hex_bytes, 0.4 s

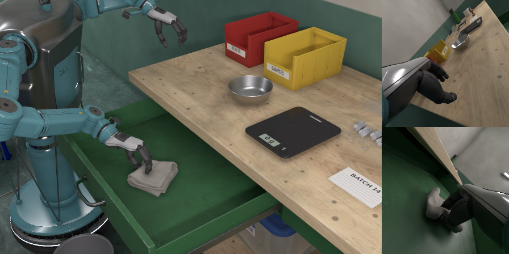R -169 821 1039, 37 90 -24, 76 -44 -48, 9, tips 9 35 123, 21 56 125, 5 61 126. L -87 602 1483, 23 97 -9, -91 25 33, 44, tips 15 -17 125, 21 -76 125, 4 -77 125. Camera 846, -2 55 84, 100 4 0

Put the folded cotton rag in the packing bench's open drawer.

7FA80C7F7800800800DB77EC6F383D8078F28267F38B18168008008008008008008A4800800800800800800800800800
